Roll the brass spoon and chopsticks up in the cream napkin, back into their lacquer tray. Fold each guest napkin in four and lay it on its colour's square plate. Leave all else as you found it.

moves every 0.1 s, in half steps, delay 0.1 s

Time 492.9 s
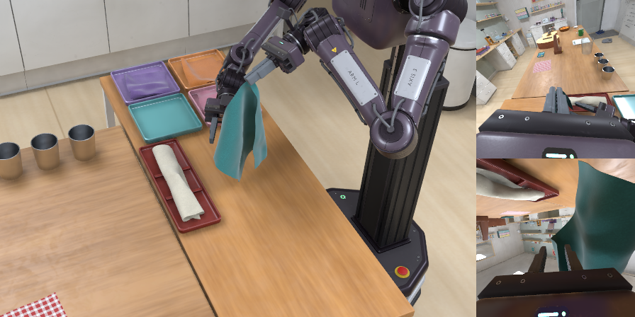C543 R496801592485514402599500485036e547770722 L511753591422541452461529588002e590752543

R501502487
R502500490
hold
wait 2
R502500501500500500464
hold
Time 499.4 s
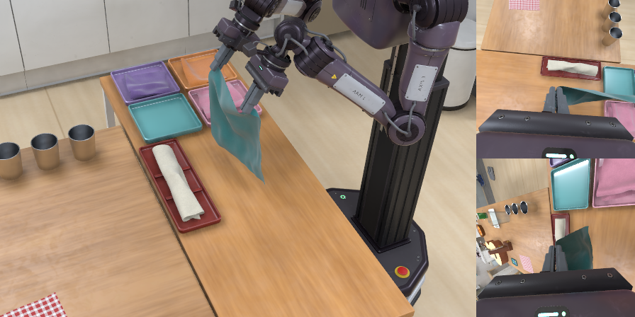C543 R491775633448582478576557532002e557774715 L509772586455587480461500592002e606776584

R518528508504500491500 L515530506503500493500
R524526510503500493500 L526528511502500495500
R526524511502500495500 L530524511502500495500
R526524511502500495500 L528524510502500495500
R526524511503500493500 L527524512502500495500
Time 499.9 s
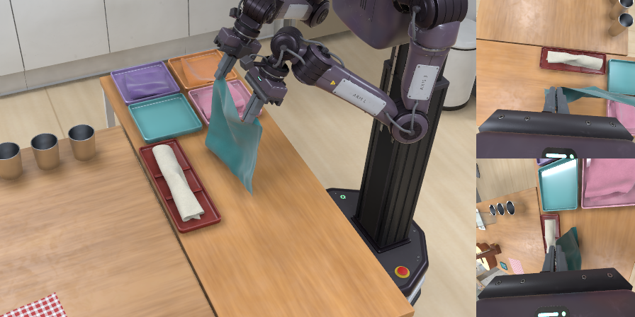C543 R495783635455587480580549534002e563775715 L513780588461591483460500592002e610777587

R527524512503500493500 L527522512502500495500
R528522510502500495500 L529522513502500495500
R527522512504500495500 L531522514502500495500
R527522512503500493500 L531522514502500495500
R529522513503500493500 L531522514502500495500
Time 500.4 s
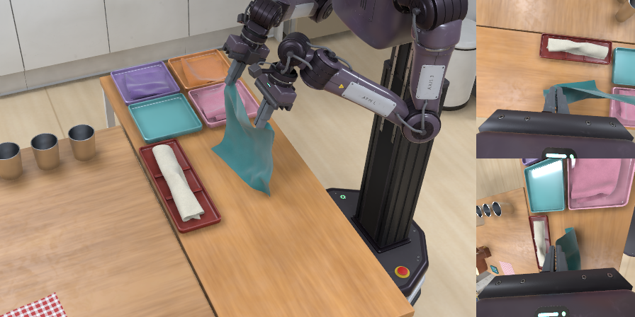C543 R502790638459590483582544536002e567773720 L520787591466593485460500592002e617777587

R527522512502500495500 L531522514502500495500
R527522512502500495500 L529522513502500495500
R527522512502500495500 L529522515502500495500
R527522512502500495500 L529524515
R525524513502500495500 L527526512502500496500
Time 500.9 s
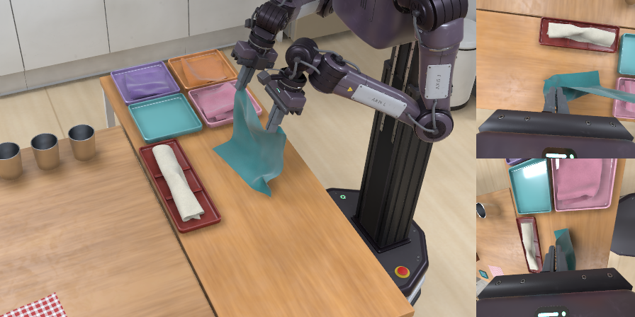C543 R509796642465592485585538536002e571772725 L528793595471595487460500592002e625776587

R526524511502500495500 L527524512502500495500
R526524511502500495500 L527524512502502495500
R526524511502500495500 L527524512502502496500
R526526511502500495500 L529524515502500496500
R526526511502500495500 L527524514502500495500
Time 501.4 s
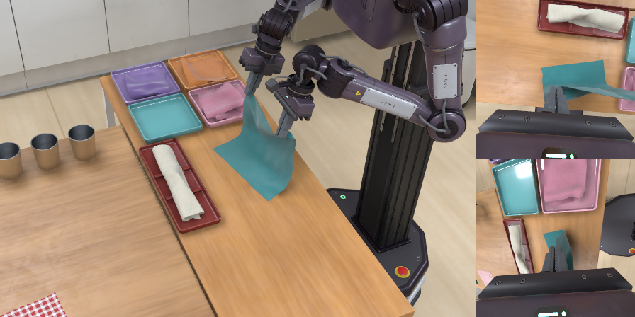C543 R516803645469594487587533537002e574769730 L535800598475596489461500592002e632775585

R525524513502500495500 L529526513502500495500
R525522513502500495500 L529524515502500496500
R522518510502500495500 L522518510502500496500
R516514507 L515512506
L509506504
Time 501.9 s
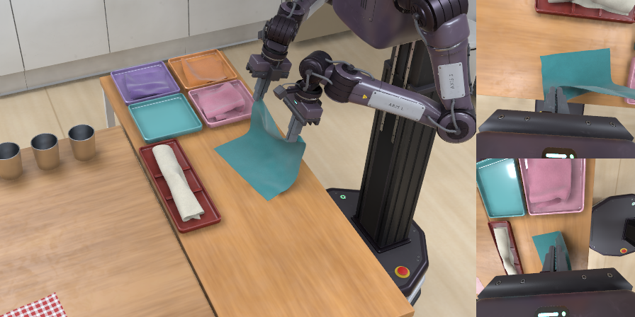C543 R522809648474596489588528538002e577767733 L542807601479597491460500592002e637773583

hold
hold
hold
hold
R497502497501498498500 L503502499502498501500
R491506492502494496500 L503506497503494499500
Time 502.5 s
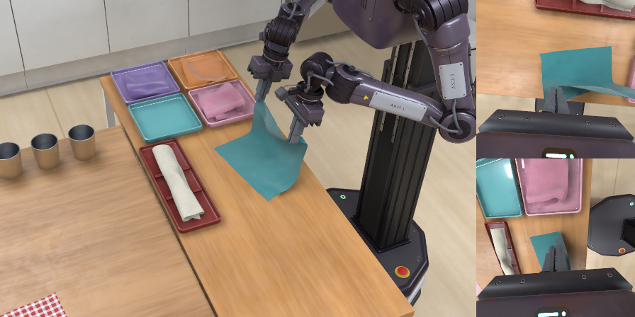C543 R523810648475596490588527538002e577767734 L543808602479597491460500592002e638772582

R485512485504492495500 L504510495503492499500
R478514481504492495500 L505512493503492499500
R477514479504492495500 L504514491503492497500
R480514480504490495500 L500514491503492497500
R479512482507490494500 L492514488502492496500
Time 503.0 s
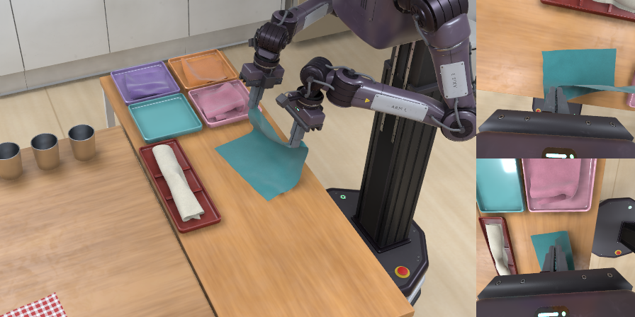C543 R518814644480597491587522544002e580772722 L543811600481598492454498589002e639772584

R477512483509492495500 L487514485502492496500
R477514483509494495500 L481512483502492496500
R477514483509494495500 L477514483502492496500
R479512484509494495500 L476516485502494496500
R480514487508494497500 L477516483502494496500
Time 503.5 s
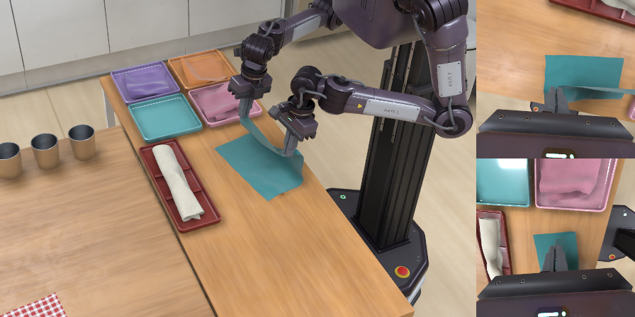C543 R511818639485599497584514552002e575776710 L539815596486599493448498585002e635774589

R481516488508494497500 L478516486500494496500
R483516488509496495500 L477516488500496496500
R484518486507498494500 L480520487502498495500
R484520486505500493500 L481522488502498495500
R485522489505500493500 L483524488502500496500
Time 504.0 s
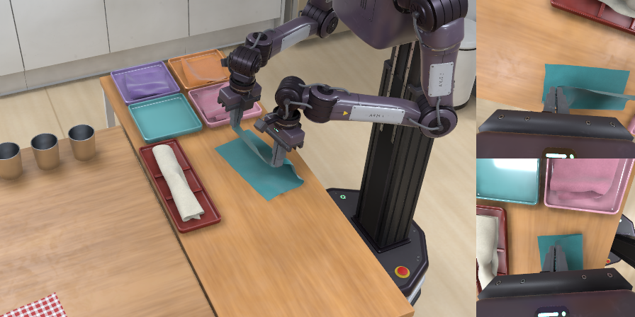C543 R506823635490599504582506557002e568777702 L532820592491599494444500583002e626776592

R487522490505500493500 L483524488502500496500
R488522493505500493500 L485526489500500496500
R487522494507500494500 L487528490500500496500
R488522493506500496500 L486530492502500496500
R488522493506502496500 L486530492502500496500
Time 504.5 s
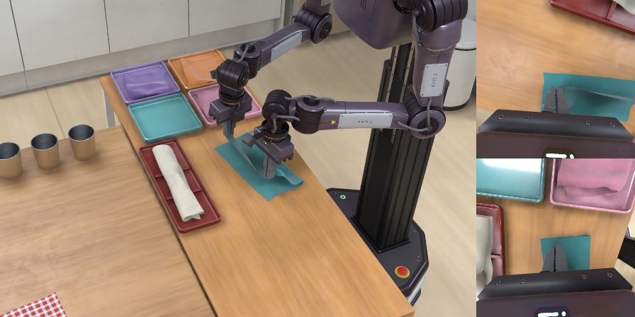C543 R501829633496599510582498557002e562777695 L528828589496600495444502583002e620777592

R490522493504502495500 L488530493
R492522494504500495500 L492528494499500497500
R493518495504500495500 L493522495499500497500
R495512496503500497500 L495516496501500498500
R498506499
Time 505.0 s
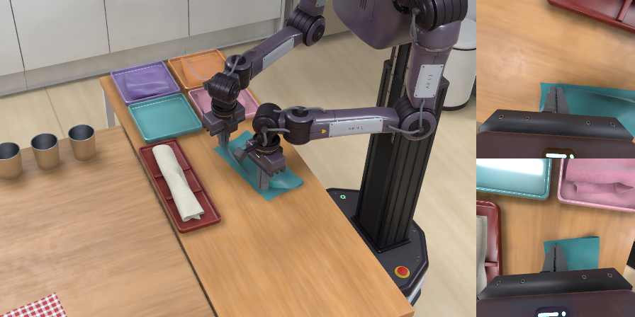C543 R498835630501599515583491556002e557776690 L524836586499600495444503583002e614777590

hold
hold
hold
R501500503502500501538 L502500501500498500540
L502500501500498500540
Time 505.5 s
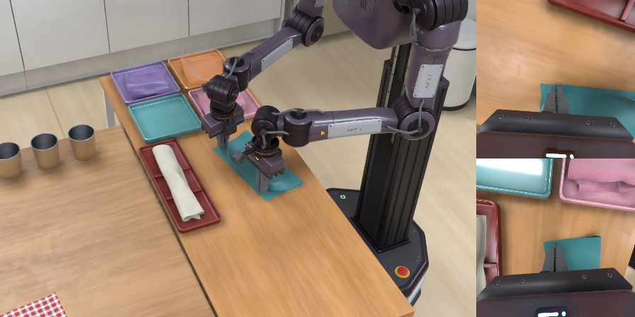C543 R498836630501599515583491556002e556776690 L524837586499600496444503583002e614777590

L502498501500500500540
L500498500500500500540
L500498500500500500540
L502498501500500500534
hold
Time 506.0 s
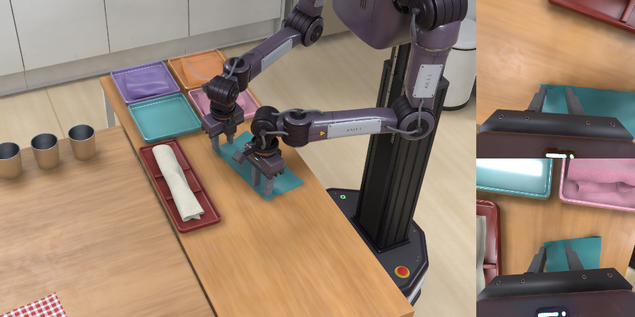C543 R498836630501599516583490556040e556776690 L524837586500600496443503582046e614777590

hold
hold
R500498500
R498498499 L501498498
R496498498 L503496497
R496500498 L504496495
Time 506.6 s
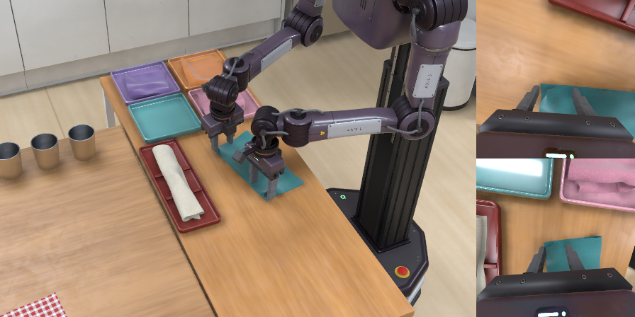C543 R498836630501599516583490556040e555776690 L524837586500600496443503582066e614777591

R495498496 L504498495
R493496495 L506496496
R492496494 L506496496
R493496495 L505496498
R497496497
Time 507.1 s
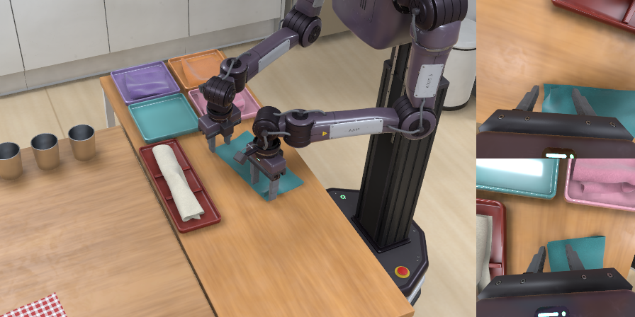C543 R496836629501599516583490556040e554775688 L525836585499600496443503582066e615777591

L503498499
hold
R502498501
R502496501498498499505
R502492501497494503500 L502490501497502501500
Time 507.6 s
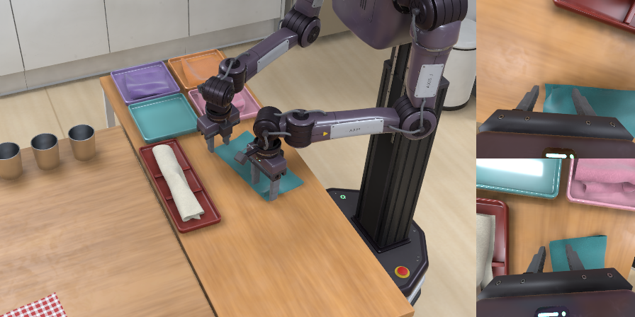C543 R495836628501599516583490556040e553775688 L525836584500600496443503582066e615777591

R504484500495488507513 L503480499496502505500
R507476499493480510500 L506470492495502507500
R512472499493474512517 L508464486494502508500
R517478496493470510500 L507468484495502507500
R518486495498468505500 L507474484496502505500
